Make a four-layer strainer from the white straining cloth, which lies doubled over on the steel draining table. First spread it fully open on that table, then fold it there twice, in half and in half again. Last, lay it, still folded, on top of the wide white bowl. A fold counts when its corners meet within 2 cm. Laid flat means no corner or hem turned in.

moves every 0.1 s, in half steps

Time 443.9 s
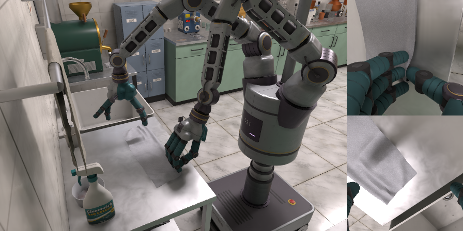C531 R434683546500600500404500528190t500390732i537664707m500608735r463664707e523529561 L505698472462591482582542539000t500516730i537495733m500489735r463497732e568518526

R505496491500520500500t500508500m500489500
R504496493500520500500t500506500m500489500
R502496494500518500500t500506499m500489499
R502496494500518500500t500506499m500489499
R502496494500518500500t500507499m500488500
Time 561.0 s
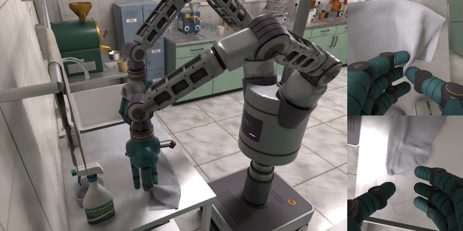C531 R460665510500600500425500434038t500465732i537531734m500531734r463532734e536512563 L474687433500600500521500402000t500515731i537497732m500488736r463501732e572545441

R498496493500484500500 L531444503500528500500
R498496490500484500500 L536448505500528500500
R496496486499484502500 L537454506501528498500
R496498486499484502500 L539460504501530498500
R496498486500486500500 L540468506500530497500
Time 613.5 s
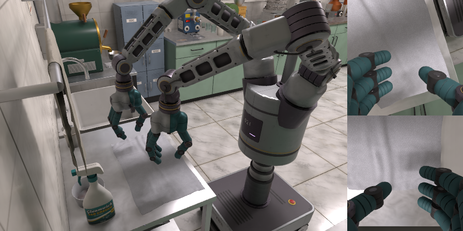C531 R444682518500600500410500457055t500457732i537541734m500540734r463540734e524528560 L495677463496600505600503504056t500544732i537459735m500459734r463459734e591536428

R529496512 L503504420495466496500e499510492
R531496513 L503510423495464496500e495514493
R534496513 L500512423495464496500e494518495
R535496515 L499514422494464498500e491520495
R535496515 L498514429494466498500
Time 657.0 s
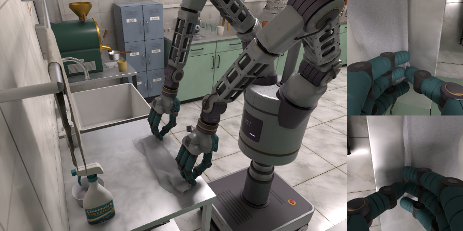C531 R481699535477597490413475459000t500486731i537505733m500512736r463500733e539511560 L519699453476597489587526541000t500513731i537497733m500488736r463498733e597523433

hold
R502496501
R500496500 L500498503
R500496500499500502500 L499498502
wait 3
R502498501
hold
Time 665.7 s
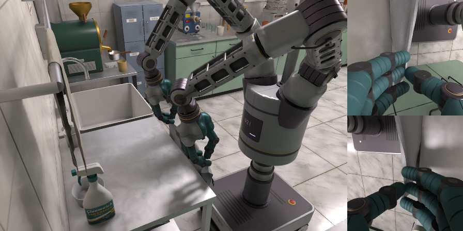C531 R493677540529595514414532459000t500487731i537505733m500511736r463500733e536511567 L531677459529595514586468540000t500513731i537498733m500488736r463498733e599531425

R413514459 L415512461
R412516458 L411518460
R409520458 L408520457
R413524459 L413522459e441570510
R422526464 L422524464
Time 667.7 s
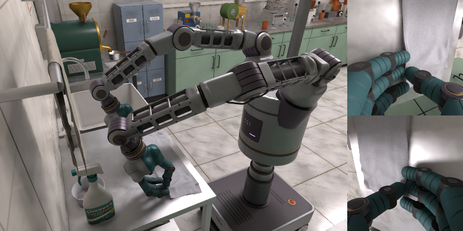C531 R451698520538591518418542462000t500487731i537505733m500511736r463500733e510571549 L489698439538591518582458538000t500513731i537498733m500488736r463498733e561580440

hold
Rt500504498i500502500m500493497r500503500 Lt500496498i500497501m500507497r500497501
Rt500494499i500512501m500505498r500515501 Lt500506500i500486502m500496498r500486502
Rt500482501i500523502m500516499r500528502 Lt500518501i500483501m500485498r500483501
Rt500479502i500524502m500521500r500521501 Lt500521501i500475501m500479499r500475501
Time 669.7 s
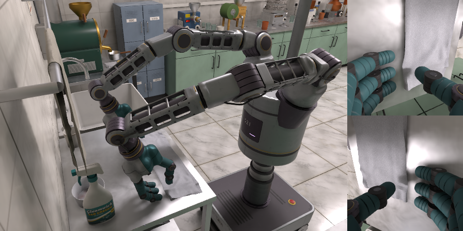C531 R449698520538591518418542462040t500465732i537532735m500533734r463533735e510573548 L487698438538591518582458538039t500535732i537467735m500467735r463468735e560582441

R493486496 L493486496
R488476495 L490480496
R487470494 L485470495
R487462494 L487464494
R491464495 L491460495
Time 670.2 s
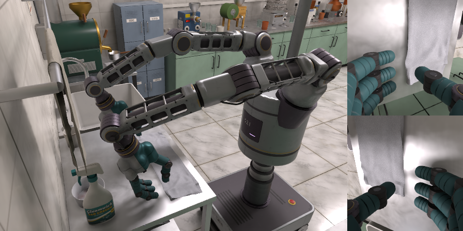C531 R445692518538591518418542462040t500465732i537532735m500533734r463533735e509576548 L484692437538591518582458538039t500535732i537467735m500467735r463468735e557584445

R497466500499500502500t500495500i500505500m500505500r500505500 L501458496499500502500
R505472504498500506500t500489500i500511500m500511500r500510500 L514456496496500507500
R510474506495500509500r500510500 L525454493494500513500e545424449
R513474509494500513500 L533452489494498516500e564414442
R512476510491500516500 L540454487493498518500e572416441
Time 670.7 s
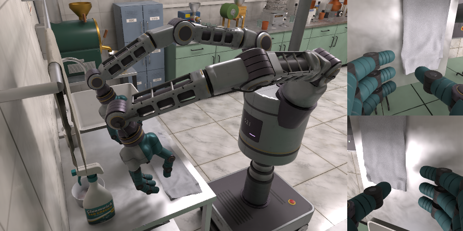C531 R445686518533593516415536461060t500455732i537543735m500543734r463543735e512562550 L486682434531594514585466540040t500535732i537467735m500467735r463468735e567566436

R514476512491500516500 L543454487493500520500e582418442
R515478513491500519500 L548450484492500522500
R515478513490500521500 L555444479493498523500
R518480516491500519500 L563442476494498522500
R518484516491500516500 L569442472497500516500
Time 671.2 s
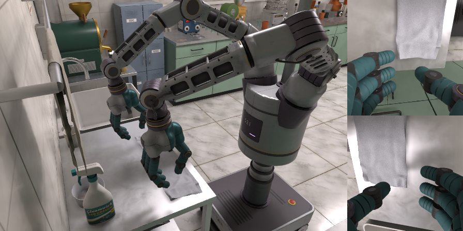C531 R448682521517598508411519459061t500454732i537543735m500543734r463544735e520537557 L499670429511599504590488542040t500535732i537467735m500467735r463467735e593538424

R517490514494500513500 L572444472496500510500
R514494515495500509500 L572448469499500504500
R515494513498498506500 L572448469500500503500e569462488
R515496513498500506500 L574450466
R516498512496500505500 L577452466500498500500
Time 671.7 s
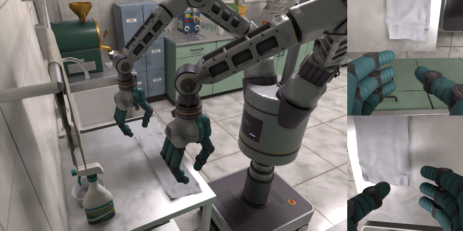C531 R452681524508600504410509458061t500454732i537543735m500543734r463544735e525526561 L517657421503600501591497542040t500535732i537467735m500467735r463467735e616521422

R515496513496500505500 L581454464500498500500
R514498515498500506500 L584454464500500500500
R514498512498500506500 L587454464
R514500512497500503500 L588456463501500498500
R514502512497500503500 L591458460501498498500e568470514
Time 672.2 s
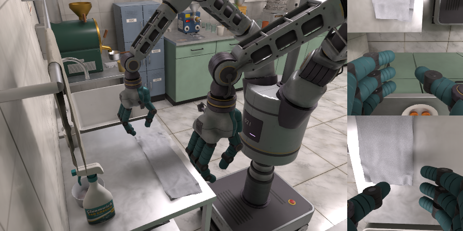C531 R455681527503600501410503458061t500454732i537543735m500543734r463544735e528521564 L538646411500600500591500542040t500535732i537467735m500467735r463467735e637508427

R512504513499500504500 L593460457e566470518
R515504513 L596460456501500498500e563470523
R516504512499500502500 L598462458e557470529
R514506512499500502500 L599466456500498497500e552472532
R512510513499500502500 L598470458500498497500e546476532
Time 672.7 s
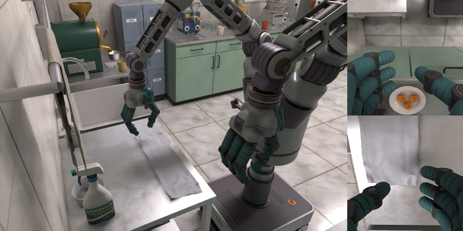C531 R458684530500600501410501457061t500454732i537543735m500543734r463544735e529518566 L563637399498600500591502542040t500535732i537467735m500467735r463467735e657497437

R511510512 L599470456
R511508509 L592474461
R508504507 L557484478
L521494494
hold
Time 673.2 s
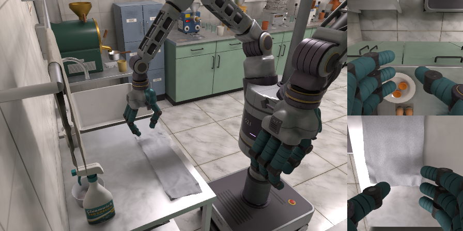C531 R460686531500600500409500457061t500454732i537543735m500543734r463544735e529518566 L580632391498600500591502542040t500535732i537467735m500467735r463467735e665492445

L497496503
hold
hold
L502494504
hold
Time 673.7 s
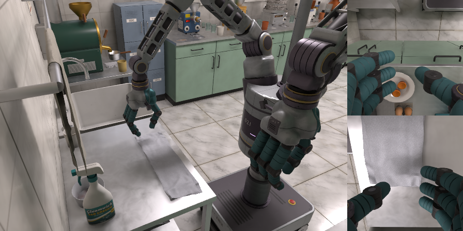C531 R460686531500600500410500457061t500454732i537543735m500543734r463544735e529518566 L580632391500600500590500543040t500535732i537467735m500467735r463467735e664492444

hold
hold
R502500504
R499512510499500502500
R497526516499500504500
R496534520499500504500
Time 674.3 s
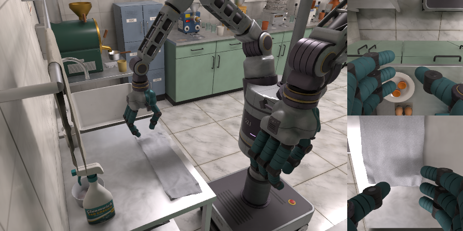C531 R460689532499600500409499457061t500454732i537543735m500543734r463544735e528519566 L580632391500600500591500543040t500535732i537467735m500467735r463467735e664492444

R497532519497500503500
R498528514497500503500
R499524513
R499520507
R500518506
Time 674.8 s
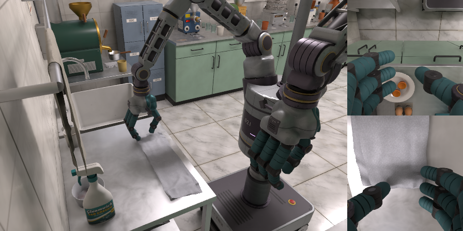C531 R459697536497600499410497457061t500454732i537543735m500543734r463544735e525523567 L580632391500600500590500543040t500535732i537467735m500467735r463467735e664492444

R500516503
R502514501
R502512501
R500508503
R500506503
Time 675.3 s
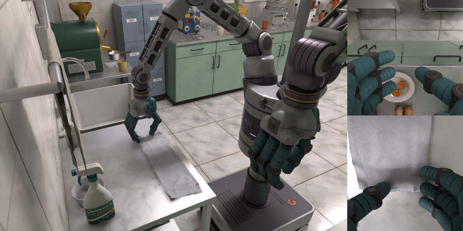C531 R459700535497600499410497458061t500454732i537543735m500543734r463544735e524525566 L580632391500600500591500543040t500535732i537467735m500467735r463467735e664492444

Rt500499500
hold
hold
hold
hold
Rt500496500i500503500m500503500r500503500
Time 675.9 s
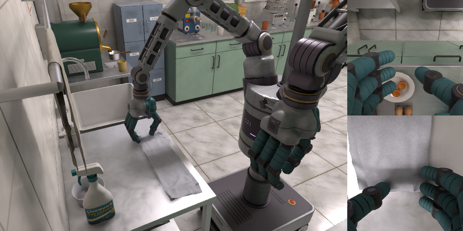C531 R459701535498600499409498458062t500454732i537543735m500543734r463544735e523526566 L580632391500600500590500543040t500535732i537467735m500467735r463467735e664492444

Rt500489500i500509500m500509500r500508500
Rt500482500i500514500m500514500r500514500
Rt500475500i500517500m500516500r500516500
Rt500476500r500512500
Rt500481500
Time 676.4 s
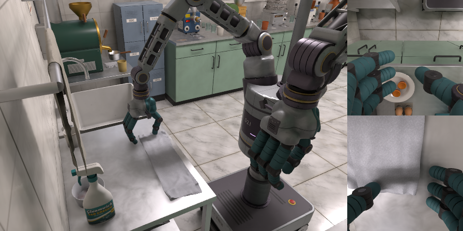C531 R458701535498600499409498458103t500430731i537562735m500561734r463561735e523526566 L580632391500600500590500543040t500535732i537467735m500467735r463467735e664492444

hold
Rt500495500
Rt500499501m500501500
Rt500502501
Rt500505501
Rt500506501
Rt500508501
Rt500509501
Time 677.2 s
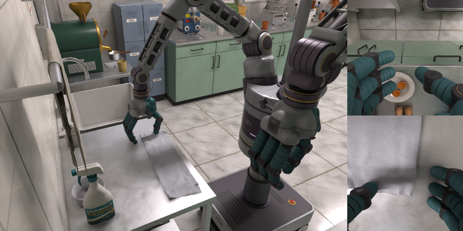C531 R459701536498600500409498458106t500428732i537563735m500562734r463562735e523526566 L580632391500600500590500543040t500535732i537467735m500467735r463467735e664492444

Rt500509500
Rt500508500
Rt500507500
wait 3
Rt500503500
R503502503
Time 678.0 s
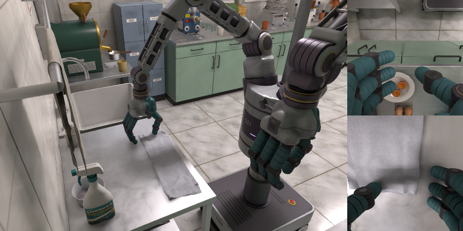C531 R459701536499600500409499458099t500436732i537563735m500562734r463562735e523526566 L580632391500600500590500543040t500535732i537467735m500467735r463467735e664492444

R505502504
R505502504t500502500
R507502504t500501500
R507502504t500499500
R506502505
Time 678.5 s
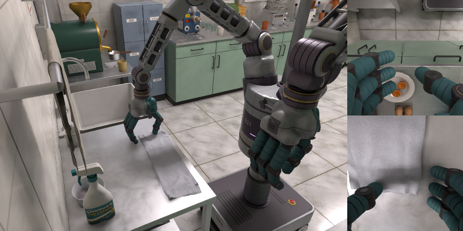C531 R460701536498600499410498457096t500438732i537563735m500562734r463562735e524525566 L580632391500600500590500543040t500535732i537467735m500467735r463467735e664492444

R506502505
R508504507t500497500
R508502507t500496501
R508502507
R506502505t500496501
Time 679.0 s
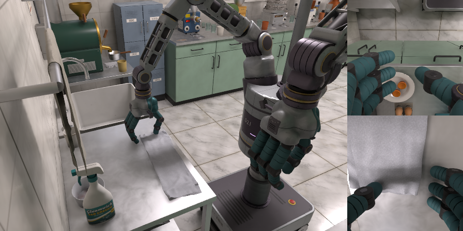C531 R461701536498600499410498457098t500436732i537563735m500562734r463562735e524525566 L580632391500600500590500543040t500535732i537467735m500467735r463467735e664492444

R508504507t500496500
R506504505t500496500
hold
hold
R505492504t500501500i500497500m500497500r500497500
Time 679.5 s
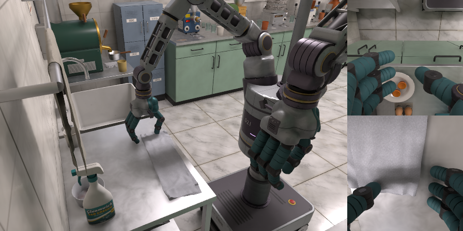C531 R461701537498600499410498457100t500434732i537563735m500562734r463562735e524524566 L580632391500600500590500543040t500535732i537467735m500467735r463467735e664492444

R505482504t500508500i500491500m500492500r500492500
R502476504t500512500i500488500m500488500r500488500
R502476504t500512500i500488500m500488500r500488500
R505478504499500502500t500512500i500488500m500488500r500488500
R506482505t500512500i500489500m500489500r500489500
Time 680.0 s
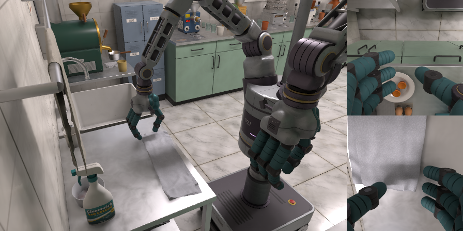C531 R462696537496600498410496458071t500448732i537547735m500547734r463547735e527520568 L580632391500600500590500543040t500535732i537467735m500467735r463467735e664492444

R509482508499500502500t500511500i500494500m500495500r500494500
R512482510t500505500i500496500m500496500r500496500
R516482512497500503500t500501500m500499500r500499500
R519486514499500504500t500503499i500496499m500497499r500497499
R521488516499500504500t500502500i500499500m500499500r500499500
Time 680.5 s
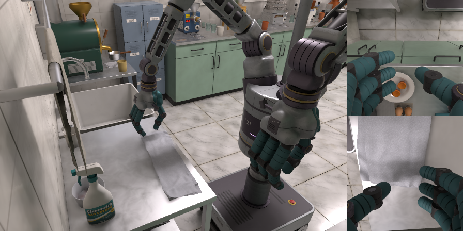C531 R466692539493600497410492458058t500456732i537540735m500541734r463541734e530515571 L580632391500600500590500543040t500535732i537467735m500467735r463467735e664492444

R522488517497500503500t500503500i500498500m500499500r500498500
R525490519497500503500t500506499i500497500m500498500r500497500
R524492521499500504500t500500501i500501500m500500501r500501500
R518494513t500499500r500501500
Ri500502500m500501500
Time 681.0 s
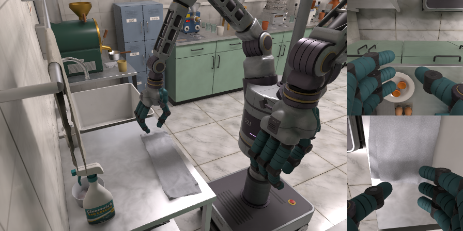C531 R471691543489599495410488458055t500458732i537540735m500541735r463540735e534510573 L580632391500600500590500543040t500535732i537467735m500467735r463467735e664492444

hold
Rt500499500
hold
hold
R495508509499500502500
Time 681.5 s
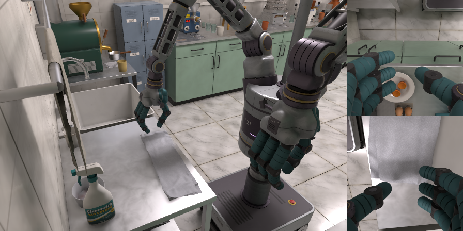C531 R471691543490599496410489458056t500457732i537541735m500541734r463540735e534510573 L580632391500600500591500543040t500535732i537467735m500467735r463467735e664492444

R488518514496500505500
R487524515496500505500
R490520512498500506500
R492516509498500506500
R496514507
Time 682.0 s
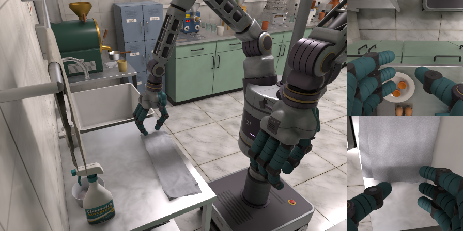C531 R467697546486599494410485458056t500457732i537541735m500541734r463540735e531514574 L580632391500600500590500543040t500535732i537467735m500467735r463467735e664492444

R498512506
R500510503
R500508503
R502506501
hold
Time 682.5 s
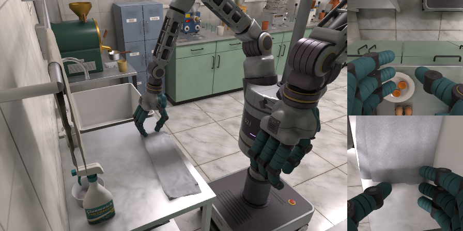C531 R467699546486599494411485458056t500457731i537541735m500541734r463540735e529516574 L580632391500600500590500543040t500535732i537467735m500467735r463467735e664492444

hold
hold
R506500505
R512500508
R513500509
R515500510t500498501
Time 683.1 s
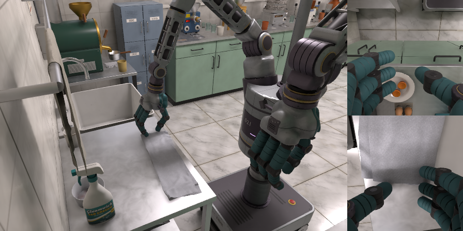C531 R469699546486599494411484458055t500458731i537541735m500541734r463540735e530515574 L580632391500600500590500543040t500535732i537467735m500467735r463467735e664492444

R515500510t500497501
R513500509
R509500505
hold
Rt500496502
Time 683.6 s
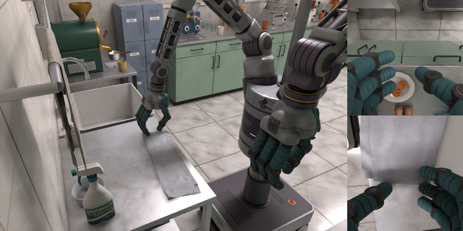C531 R470699547486599494411484458055t500458731i537541735m500541734r463540735e530514574 L580632391500600500590500543040t500535732i537467735m500467735r463467735e664492444

Rt500495502
hold
R504490501
R503476500501500498500t500495501
R501466496t500498500
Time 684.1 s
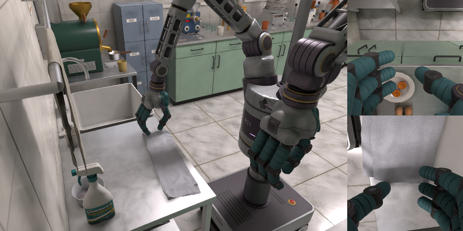C531 R471697547486599494410485458059t500454733i537541735m500541734r463540735e531513574 L580632391500600500590500543040t500535732i537467735m500467735r463467735e664492444

R500464494501500496500t500502499
R500468497501500496500
R498468496501500496500
R500466497503500497500
R500468497503500497500
